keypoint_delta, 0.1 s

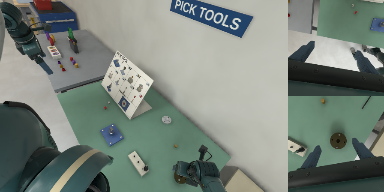R 251 630 225, 8 94 33, 97 0 -23, 84. L -396 367 560, 9 95 28, 57 19 -80, 110. Base. Camera 747, 8 68 73, 99 -11 0

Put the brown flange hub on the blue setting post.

R507527503495503489496504492 L500500500501500500501500500 B500500500
